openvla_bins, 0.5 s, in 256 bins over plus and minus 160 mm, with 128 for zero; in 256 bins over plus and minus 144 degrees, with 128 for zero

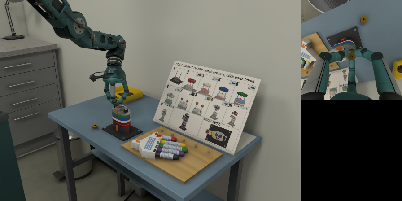R -149 4 1207, 1 92 38, 7 -38 92, 18, tips 0 -17 151, 15 9 151, -15 9 151. Base. Camera 590, -1 -93 -38

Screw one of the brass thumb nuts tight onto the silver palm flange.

128 128 128 128 179 149 5 128 128 128 128 128 128 128 128 128 128 128 128
